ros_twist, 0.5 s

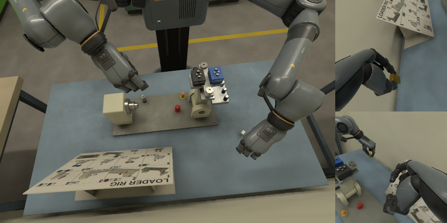R 506 -152 347, -13 35 -93, 94 34 0, 17, tips 17 23 107, 26 69 109, 6 44 75, -13 40 66. L 715 166 186, 22 3 -98, -53 84 -9, 3, tips 15 -33 123, 25 -60 124, 6 -45 64, -13 -42 57. Base. Camera 792 -74 752, -40 -1 -92, 10 99 -5

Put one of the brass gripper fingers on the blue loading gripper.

right_twist: {linear: {x: 0.000, y: 0.000, z: 0.000}, angular: {x: 0.00, y: 0.00, z: 0.00}}
right_gripper: {position: 0.016}
right_thumb: {thumb_x: 0.000, thumb_y: 0.000, thumb_z: 0.000}
right_index: {index_x: 0.000, index_y: 0.000, index_z: 0.000}
right_middle: {middle_x: 0.000, middle_y: 0.000, middle_z: 0.000}
right_ring: {ring_x: 0.000, ring_y: 0.000, ring_z: 0.000}
left_twist: {linear: {x: -0.112, y: -0.044, z: 0.175}, angular: {x: -0.02, y: -0.02, z: -0.25}}
left_gripper: {position: 0.000}
left_thumb: {thumb_x: 0.002, thumb_y: 0.001, thumb_z: 0.000}
left_index: {index_x: 0.000, index_y: 0.000, index_z: 0.000}
left_middle: {middle_x: 0.000, middle_y: -0.001, middle_z: -0.002}
left_ring: {ring_x: 0.000, ring_y: 0.000, ring_z: 0.000}
cmd_vel: {linear: {x: 0.000, y: 0.000}, angular: {z: 0.000}}
